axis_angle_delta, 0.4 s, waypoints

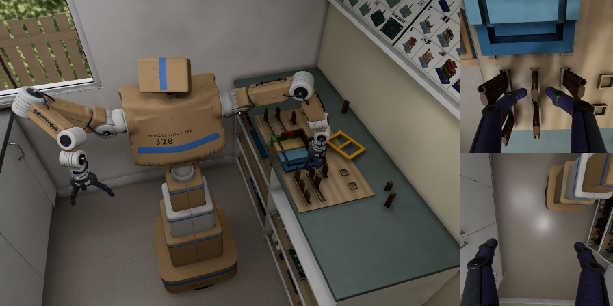R 255 -380 269, 0 0 -100, 0 100 0, 126, tips 0 -74 146, 0 74 147. L 207 622 88, -1 0 -100, 1 100 0, 30, tips 0 24 146, 0 -23 146. Base. Camera 1193 -68 1390, -67 18 -72, 27 96 -1

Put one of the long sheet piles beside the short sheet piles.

right position: 0.0 0.0 0.0; rotation: 0.57 -0.82 0.00 0.1
left position: 0.0 0.0 -0.3; rotation: 0.39 -0.83 -0.40 0.1; gripper: 2.8; thumb: 0.0 -0.3 0.0; index: 0.0 0.2 0.0
base: 0.0 0.0 0.0
